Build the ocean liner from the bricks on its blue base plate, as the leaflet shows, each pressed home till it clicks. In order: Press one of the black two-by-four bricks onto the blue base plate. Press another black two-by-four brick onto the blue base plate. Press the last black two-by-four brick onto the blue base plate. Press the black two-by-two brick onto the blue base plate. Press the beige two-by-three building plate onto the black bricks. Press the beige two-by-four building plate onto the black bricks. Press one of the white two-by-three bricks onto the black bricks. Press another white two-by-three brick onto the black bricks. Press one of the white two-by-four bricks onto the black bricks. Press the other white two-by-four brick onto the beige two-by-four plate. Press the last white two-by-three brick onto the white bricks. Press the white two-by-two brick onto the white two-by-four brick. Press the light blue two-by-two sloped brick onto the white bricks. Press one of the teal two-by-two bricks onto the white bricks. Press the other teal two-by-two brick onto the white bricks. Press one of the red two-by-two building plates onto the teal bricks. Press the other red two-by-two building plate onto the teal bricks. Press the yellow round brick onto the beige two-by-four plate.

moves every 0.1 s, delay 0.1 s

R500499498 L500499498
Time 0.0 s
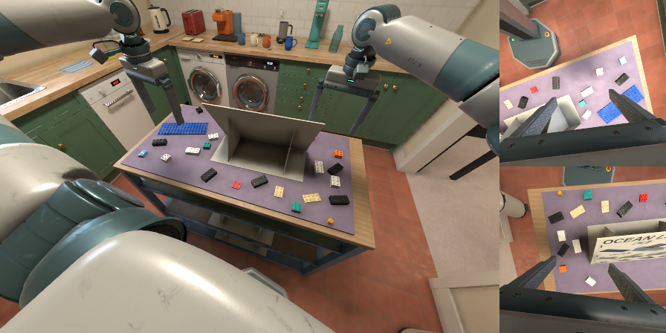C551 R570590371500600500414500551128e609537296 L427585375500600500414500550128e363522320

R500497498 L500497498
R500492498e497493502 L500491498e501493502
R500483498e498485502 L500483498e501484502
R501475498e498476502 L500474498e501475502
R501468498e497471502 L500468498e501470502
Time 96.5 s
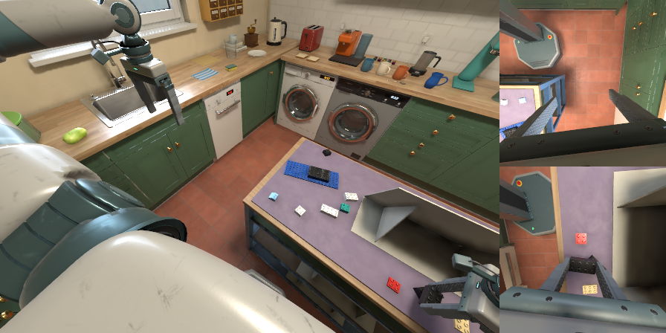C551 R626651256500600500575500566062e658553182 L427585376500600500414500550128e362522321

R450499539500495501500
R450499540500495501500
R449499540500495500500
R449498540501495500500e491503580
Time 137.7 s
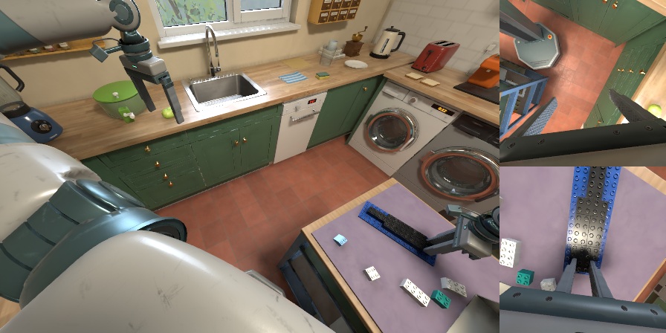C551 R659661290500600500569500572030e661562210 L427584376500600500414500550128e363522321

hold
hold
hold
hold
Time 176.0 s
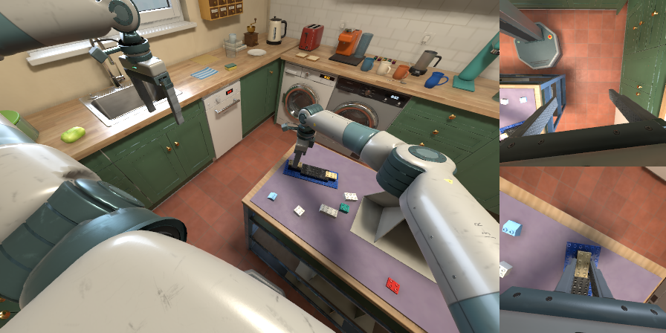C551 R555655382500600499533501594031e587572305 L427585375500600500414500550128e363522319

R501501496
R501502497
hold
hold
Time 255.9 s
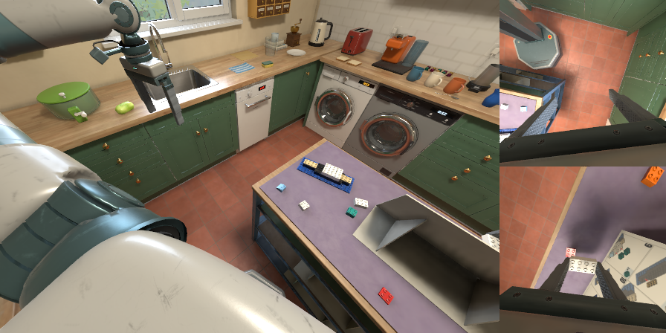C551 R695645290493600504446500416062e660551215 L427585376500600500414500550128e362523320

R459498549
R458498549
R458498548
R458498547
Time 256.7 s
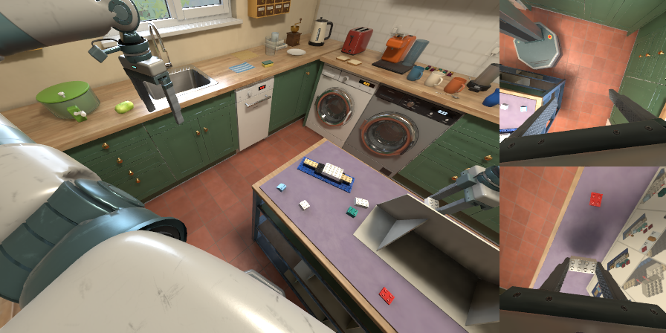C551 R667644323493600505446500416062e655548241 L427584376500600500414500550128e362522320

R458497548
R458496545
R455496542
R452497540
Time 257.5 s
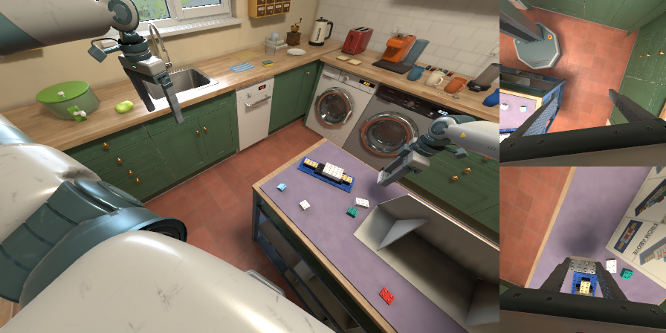C551 R636642353493600505446500416062e640548268 L427584375500600500414500550128e362522320

R447499534
R446500532
R445503529
R444505527
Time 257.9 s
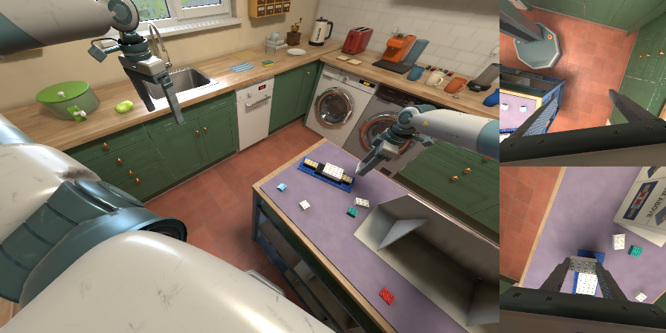C551 R618642365493600504446500416062e630549280 L427584375500600500414500550128e362522320

R443507526500501500500
R442508526
R442510522
R446513516
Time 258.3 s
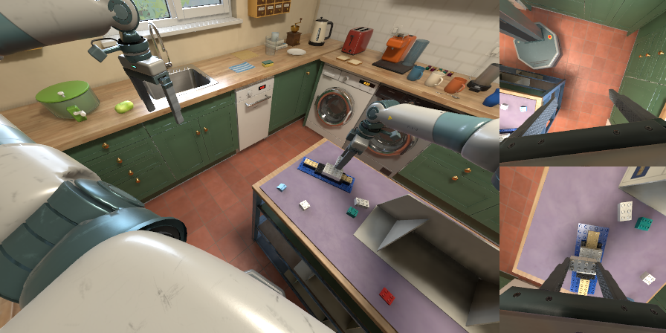C551 R599644375493600504446499416062e618552291 L427584375500600500414500550128e363522320

R462518508
R481521501
R495516498
hold
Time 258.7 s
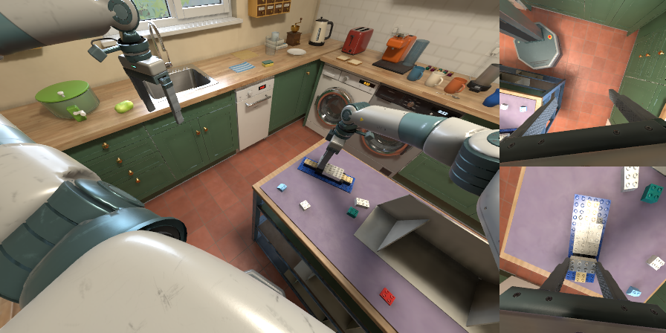C551 R585650379493600504446500416062e609556297 L427584375500600500414500550128e363522319

hold
hold
R499499498
hold
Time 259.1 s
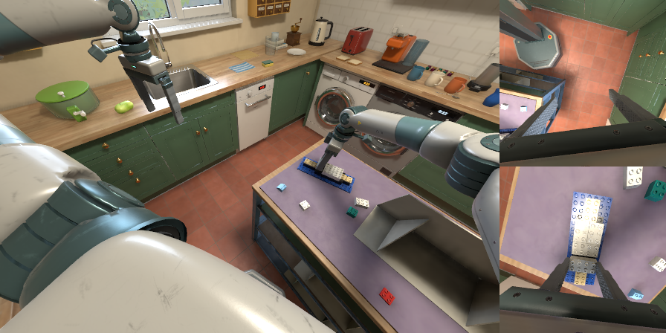C551 R584652379493600504446500416062e608557297 L427584375500600500414500550128e363522319

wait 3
R501499498
R502499498
hold
hold
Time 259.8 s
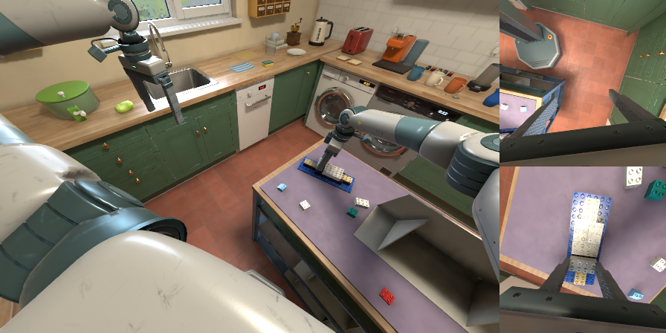C551 R585652379493600504446500416062e609557297 L427584375500600500414500550128e363522319

hold
R502499496
R503500495
R503501495e499499501
R502502497
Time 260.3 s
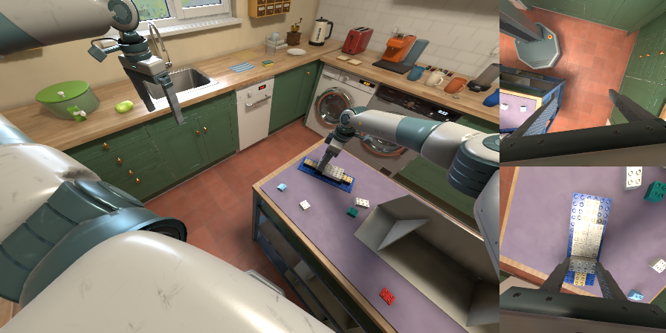C551 R585653378493600504446500416062e610557297 L427584375500600500414500550128e363522319

R501502498
hold
hold
hold
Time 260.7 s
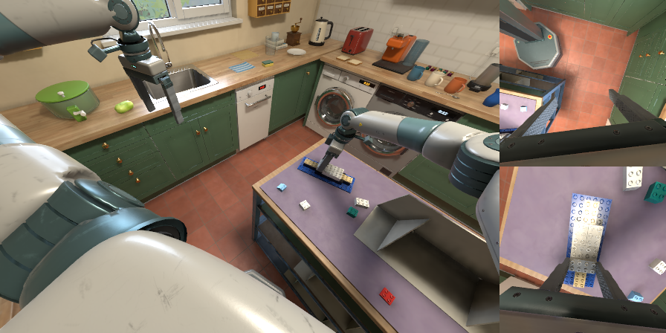C551 R586653378493600504446500416062e609557297 L427584375500600500414500550128e363522319

R500500498
R500501498
R500502498
R501503499
R501503498
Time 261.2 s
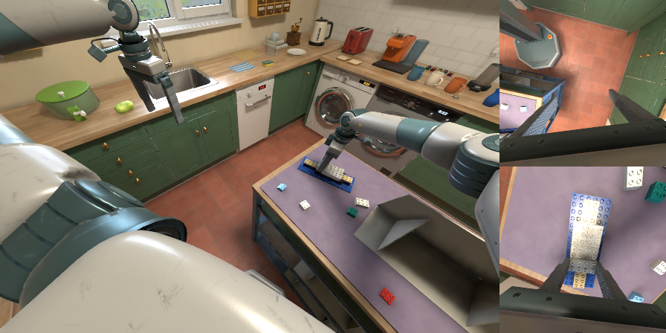C551 R586654378493600504446500416062e609557297 L427584375500600500414500550128e363522319

R500503498
hold
hold
R500503498
R500506499
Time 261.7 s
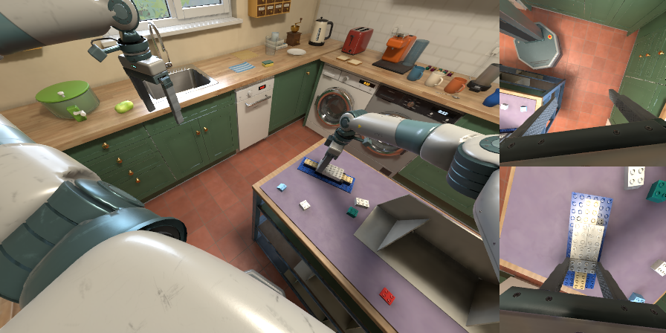C551 R586655378493600505445500416062e609558297 L427584375500600500414500550128e363522320

R501509499
R501512499
R501515499
R501517499
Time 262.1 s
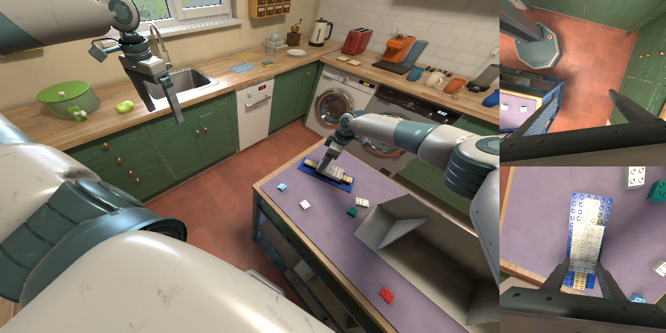C551 R586656379493600505445500416062e609559298 L427584376500600500414500550128e363522321

hold
hold
hold
R501510499
R501505499
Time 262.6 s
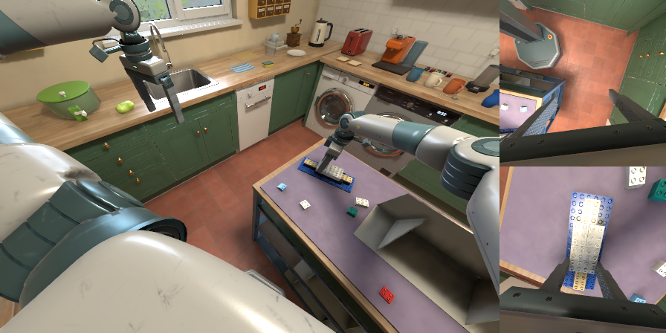C551 R586656380493600505445500416062e609560299 L428584376500600500414500550128e364522321

R501500499
R500497499
R500495499
R500495498
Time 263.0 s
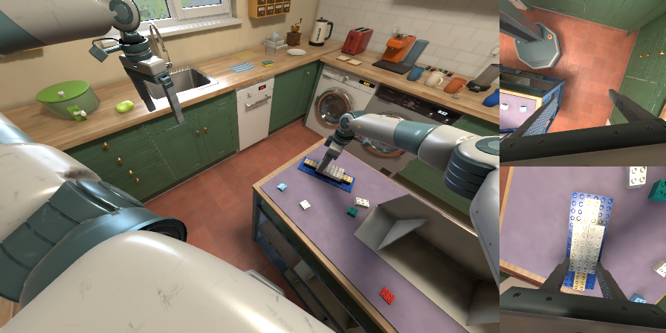C551 R586656379493600505446500416062e609559297 L427584376500600500414500550128e363522320

hold
hold
hold
hold
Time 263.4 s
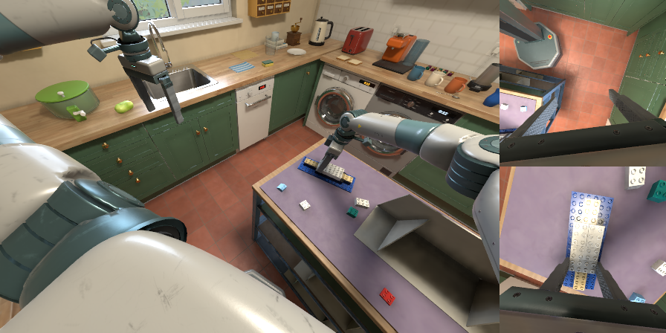C551 R586655378493600504446500416062e609558297 L427584375500600500414500550128e363522319

hold
hold
R500498498
hold
R501500498
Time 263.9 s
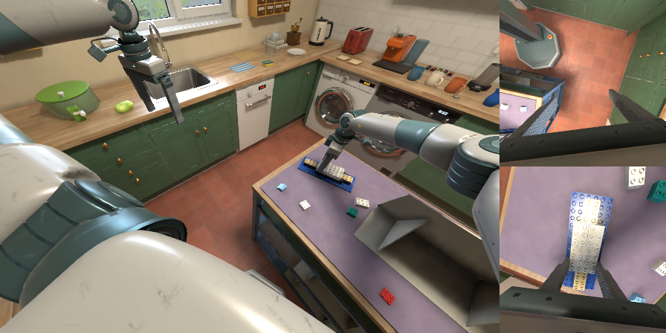C551 R586655378493600504446500416062e609558297 L427584375500600500414500550128e363522319

R501501498
hold
hold
hold
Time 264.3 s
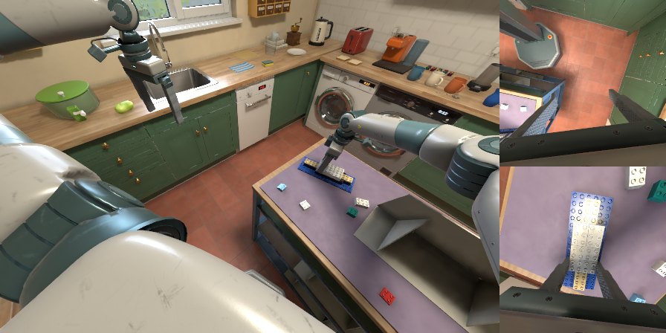C551 R586656378493600504446500416062e609558297 L427584375500600500414500550128e363522319

R500499498500500500514
hold
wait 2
R500498499
R500496499
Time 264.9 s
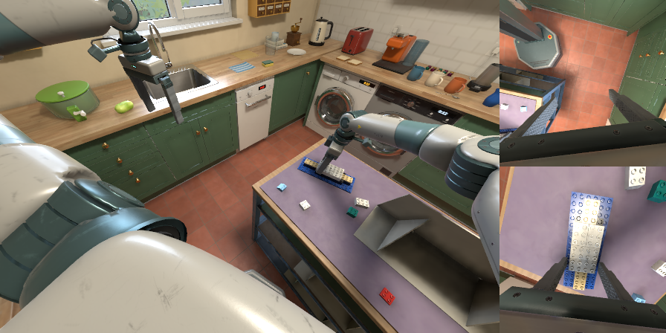C551 R586656378493600504446500416076e609558297 L427584375500600500414500550128e363522320

R500490499
R500478498
R500470498
R500475498
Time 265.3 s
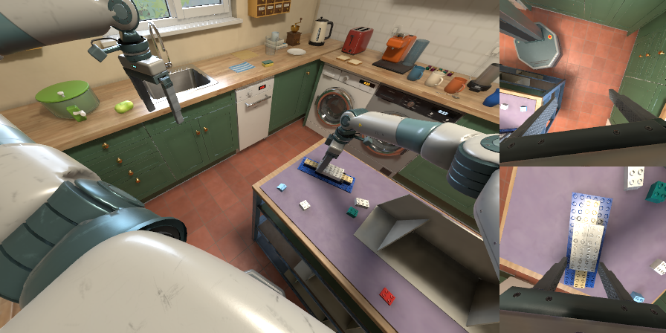C551 R586653378493600504446500416076e609557297 L427584375500600500414500550128e363522319

hold
hold
hold
hold
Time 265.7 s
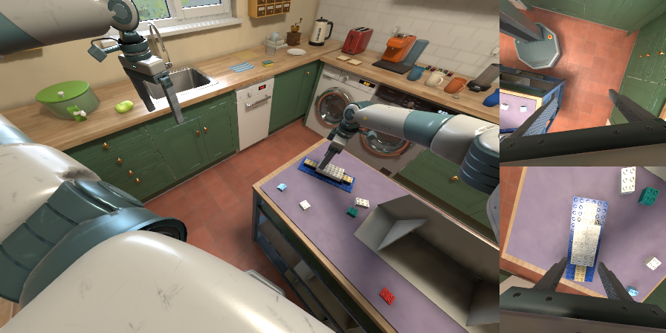C551 R586647378493600504446500416076e611553296 L427584375500600500414500550128e363522320

R500498497500496500468
R501497495500492500500
R502496494500485500500
R502495492501481500500
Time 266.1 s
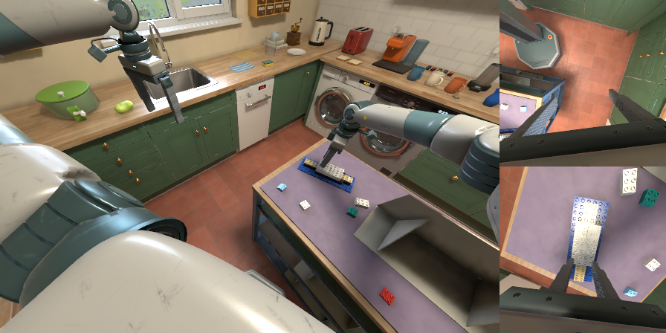C551 R586647378492600504449500414044e611553296 L427584375500600500414500550128e363522319

R502495492501478500500
R502495491501477501500
R502496491500477501500
R502497491500477501500
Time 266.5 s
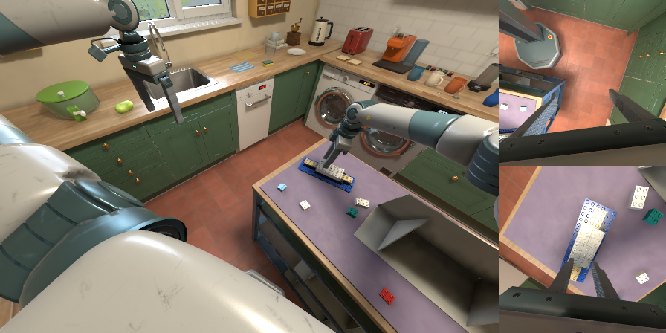C551 R586646376492600503471500404044e613552295 L427584375500600500414500550128e363522319

R502497491500477500500
R502496491500477500500
R502496491500477500500
R502495491500477501500
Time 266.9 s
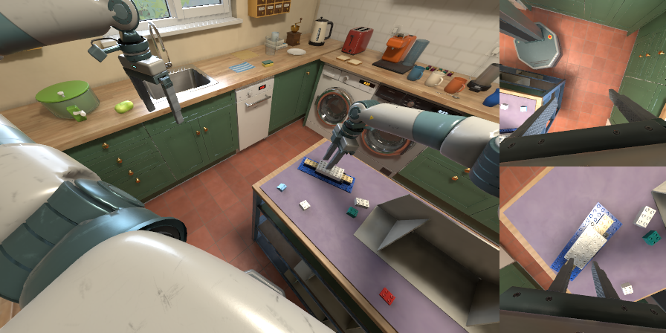C551 R587645373491600500498500400044e614553294 L427584375500600500414500550128e363522319

R502496491500477501500
R502496490500477501500
R503497489500477500500
R503497489500477501500
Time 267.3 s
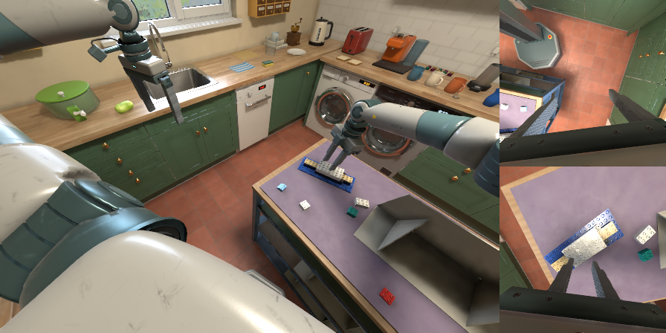C551 R587644371490599498525500403044e616553293 L427584375500600500414500550128e363522320

R503498489499478501500
R503499488499478501500
R504499488499477501500
R504499488499477501500
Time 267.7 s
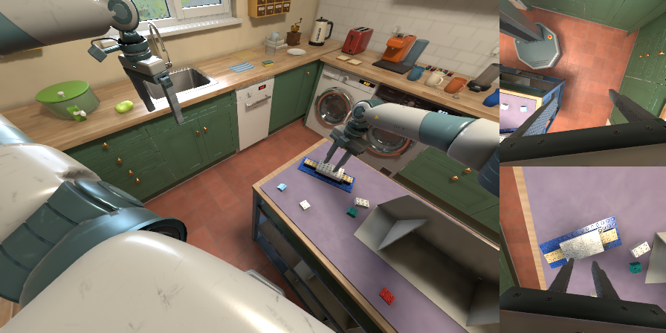C551 R588643367490599494550500413044e617553292 L427584375500600500414500550128e363522320

R504498487499477501500
R504499487499477501500
R504499488499477501500
R504499488499477501500
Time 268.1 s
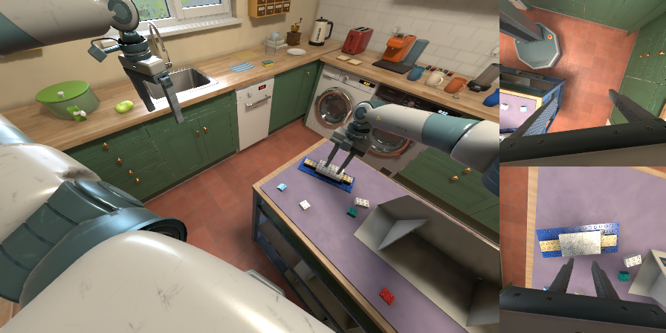C551 R590643364491599491572500430044e619553291 L427584375500600500414500550128e363522320

R504499488498477501500
R504499488499477501500
R504499488499477501500
R505498488499478501500
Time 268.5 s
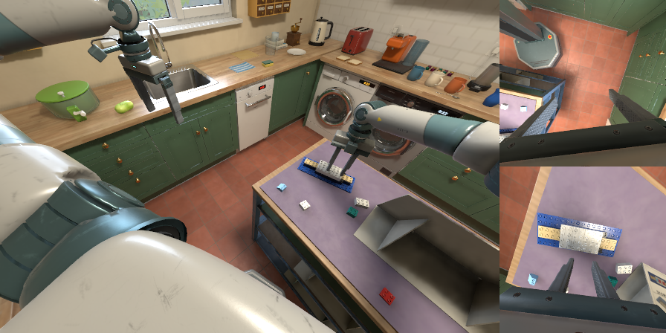C551 R591643360493599487588500452044e620553290 L427584375500600500414500550128e363522320

R505498488499478500500
R505498487499477500500
R504499487498477500500
R505500488498477501500
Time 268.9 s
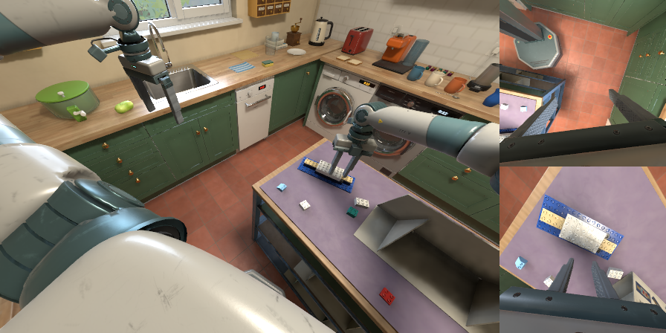C551 R592643357497599484597500477044e621553289 L427584375500600500414500550128e363522320

R506501488497477500500
R508502488497477500500e498499502
R508502488497477499500
R507501488497478499500
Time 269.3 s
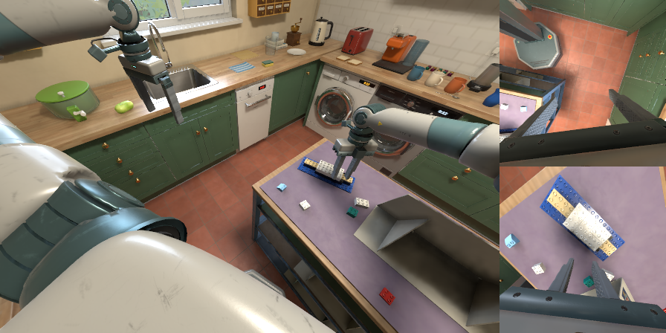C551 R595643353501598481600500505044e622553288 L427584375500600500414500550128e363522320

R507501488497478499500
R508501488497478499500
R508502488497477499500
R508502489497477499500
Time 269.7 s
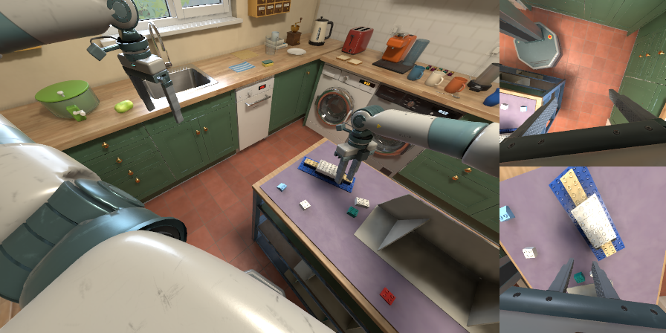C551 R597644349508597479595499531044e622551288 L427583375500600500414500550128e363521319

R508502489497477498500
R508502489497477498500
R508501489497478499500
R509501488497478499500
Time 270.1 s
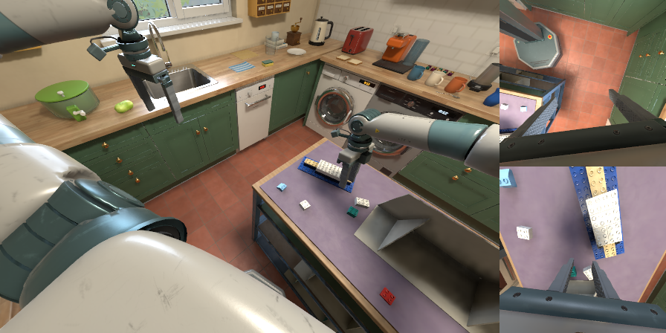C551 R600645346515596479583499556044e623550287 L427583375500600500414500550128e363521319

R514502485497478499500
R520504481497477498500
R525506479498477497500
R527507479498477497500
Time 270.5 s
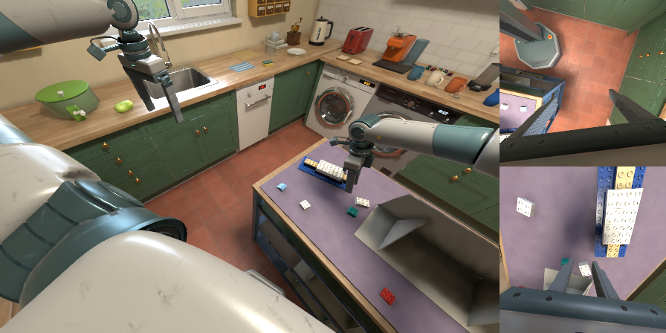C551 R604646342522595480565500576044e626549285 L427583375500600500414500550128e363521319

R525509482499477497500
R522510485499478498500e512498488
R516511490499482499500
R509510495499486500500
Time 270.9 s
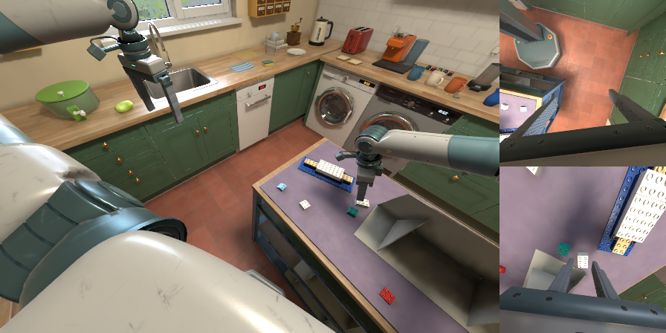C551 R612649336530594486542500591044e632549279 L427583375500600500414500550128e363522320

hold
R501503499500496500500
hold
hold
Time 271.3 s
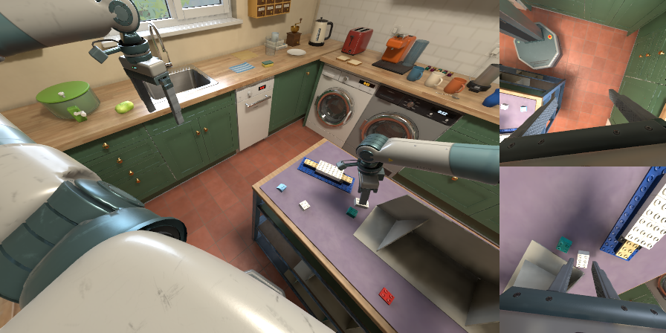C551 R615653335532594489531501595044e633550278 L427585375500600500414500550128e363522320

hold
R503503497
R505508496501501500500
R507514495
R507516495
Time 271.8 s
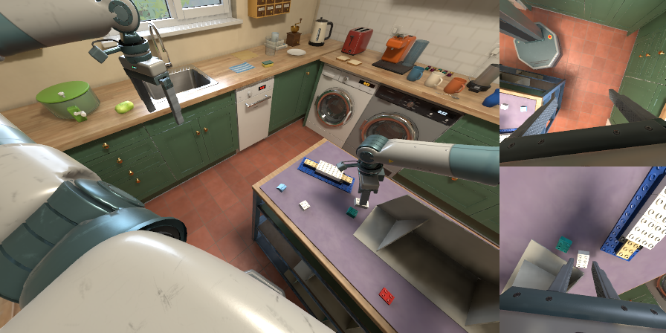C551 R615654335532594489530500595044e633551277 L427584375500600500414500550128e363522320

R507516496
R506513497
R504509498
hold
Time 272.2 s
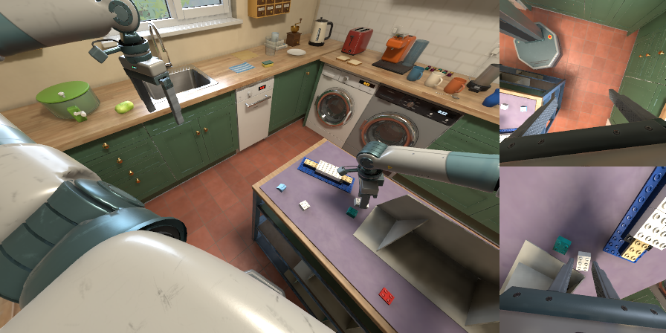C551 R618659334532594490531500595044e634554277 L427584375500600500414500550128e362522320

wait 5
R500500499
hold
hold
R501501500
R501503500
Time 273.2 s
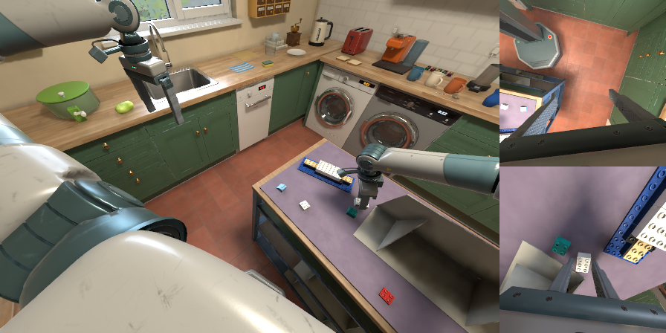C551 R618661333532594490531500595044e634555276 L427584375500600500414500550128e363522320

R502504500
R501504499
hold
hold
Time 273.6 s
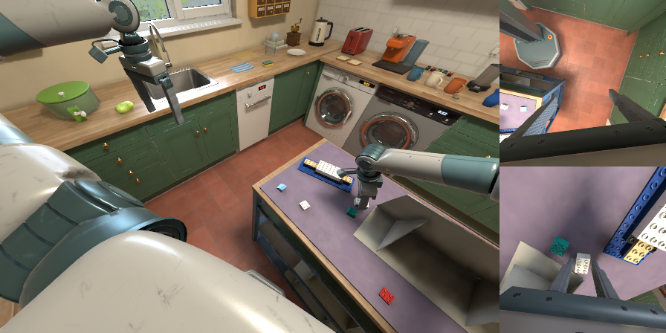C551 R619662334532594490531500595044e634556277 L427584375500600500414500550128e363522320

hold
R500499499500500500460
R501499499500500500460
R501499499500500500469
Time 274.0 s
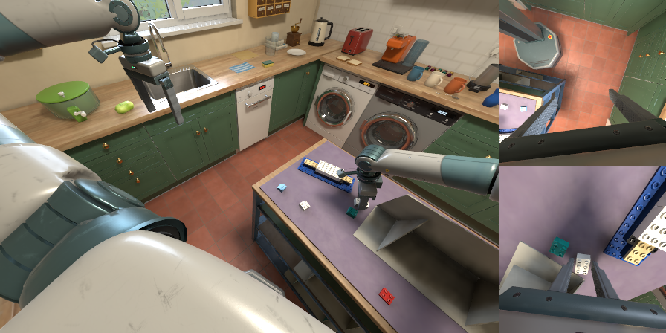C551 R618663334532594490531500595031e634556277 L427584375500600500414500550128e363522320

hold
hold
hold
R497490499
R492479501
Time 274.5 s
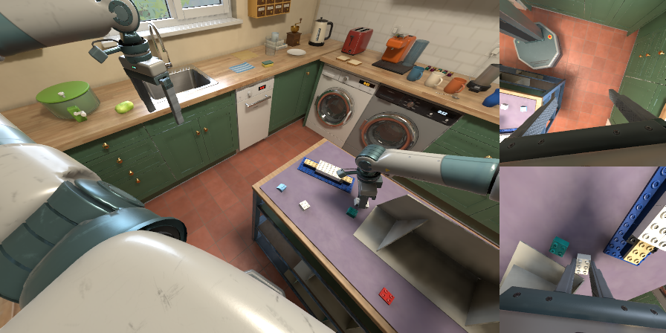C551 R619663334532594489531500595030e634556277 L427584375500600500414500550128e363522320

R486466505500501500500
R481460509500502500500
R476461518499505500500
R475467527499508500500
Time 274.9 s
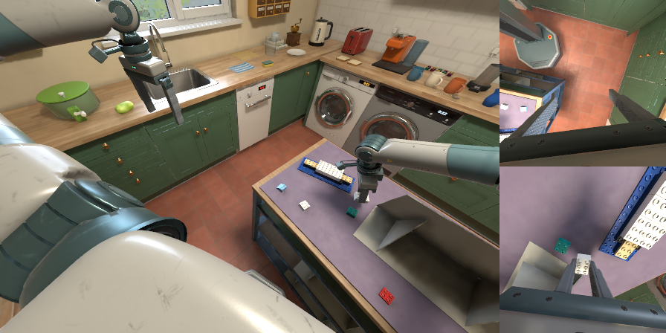C551 R614652336532594489532500595030e633551278 L427584375500600500414500550128e362522320

R478476537499511500500
R483483545500513500500
R487488550501514500500
R487491552501514500500
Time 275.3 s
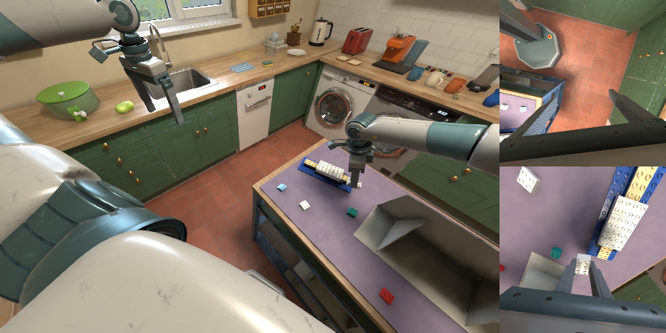C551 R607644349530594484544501590030e623549287 L427585375500600500414500550128e363522320

R486498551501510500500
R484507547501506499500
R488515532
R494520515
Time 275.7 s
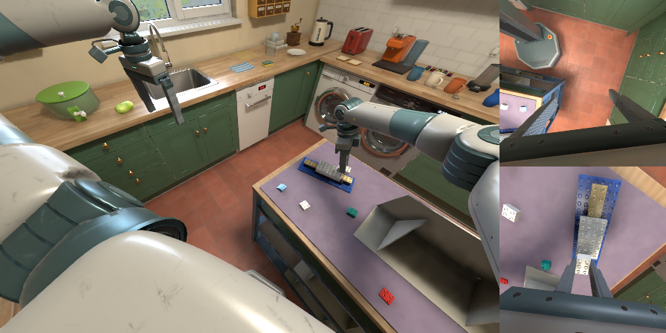C551 R601644367527594480555502584030e605554299 L427584375500600500414500550128e363522320

R501515503
hold
R502501498
hold
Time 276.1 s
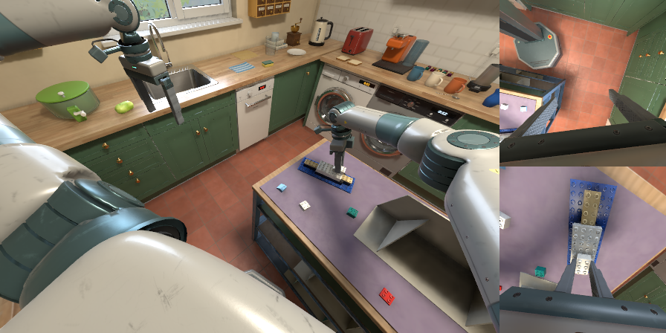C551 R601649369528594481555500584030e599559302 L427584375500600500414500550128e363522319

hold
R499500498
R499500497
R499501496
